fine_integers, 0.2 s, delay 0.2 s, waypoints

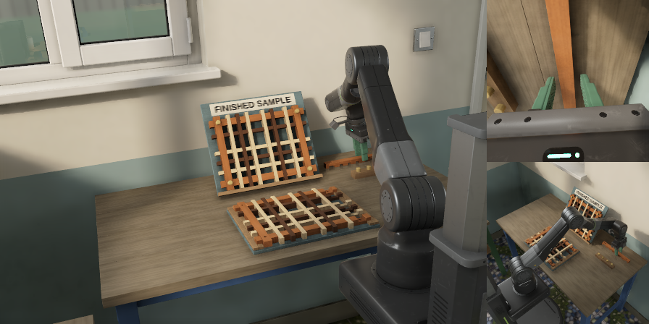R 706 -241 824, 0 -15 -99, 100 0 0, 38. Base. Camera -788 621 1481, 90 -25 -36, -29 -95 -6
70636,-24115,82383,21408,21411,-1658,3828,0,0,0

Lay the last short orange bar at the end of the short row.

70610,-24119,82367,21405,21410,-1664,28,-14,1,-5
